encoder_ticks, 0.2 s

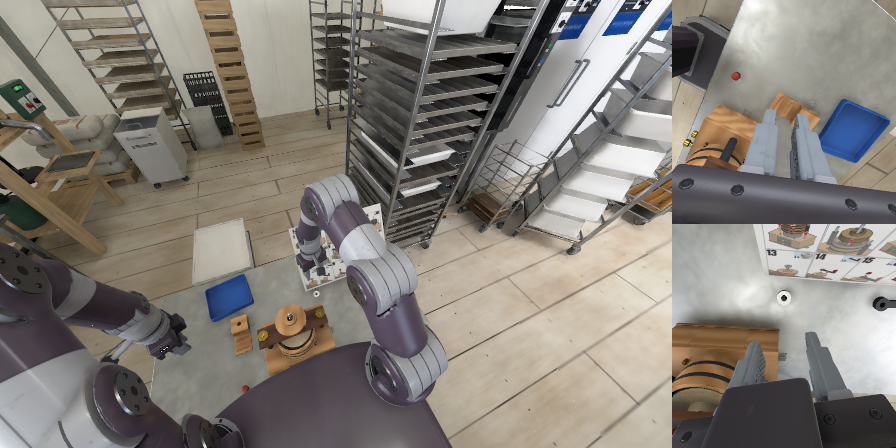R joints -9 40 19 96 1 25 -6, 454 -125 201, -2 1 -100, 24 -97 -1, 44. L joints 19 22 8 132 0 18 -89, 334 280 281, 0 0 -100, 94 34 0, 18. Torso joints 862. Base. Camera 17 -30 937, 63 -27 -73, -39 -92 0
1945,2505,2269,3139,2060,2338,1983,44,2260,2296,2143,3546,2050,2254,1036,18,862,0,0,2048

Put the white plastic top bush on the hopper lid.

1945,2606,2296,3076,2054,2265,1988,44,2260,2297,2143,3545,2050,2255,1037,18,862,0,0,2048
